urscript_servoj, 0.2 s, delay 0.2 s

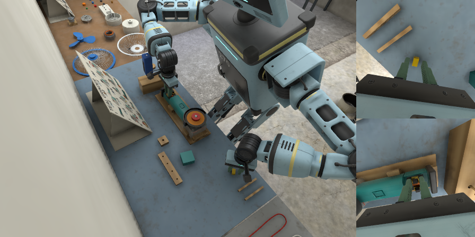R joints 112 33 -102 124 81 -80 84, 369 -106 77, 0 0 -100, 15 -99 0, 20. L joints 84 93 -92 142 -116 70 -73, 257 373 26, 0 0 -100, 80 -61 0, 31. Torso joints 428. Base. Camera 633 588 861, -25 -54 -81, -92 39 3
servoj([1.9587, 0.5776, -1.7886, 2.1692, 1.4128, -1.3918, 1.4616]) # right
rq_move(208) # right
servoj([1.4670, 1.6190, -1.6077, 2.4793, -2.0209, 1.2190, -1.2795]) # left
rq_move(183) # left
set_torso([0.428])
set_base([0.000, 0.000, 0.0000])

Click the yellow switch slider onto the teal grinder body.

servoj([1.9581, 0.5777, -1.7885, 2.1695, 1.4118, -1.3915, 1.4614]) # right
rq_move(194) # right
servoj([1.4452, 1.6045, -1.6239, 2.4647, -2.0544, 1.1975, -1.2677]) # left
rq_move(200) # left
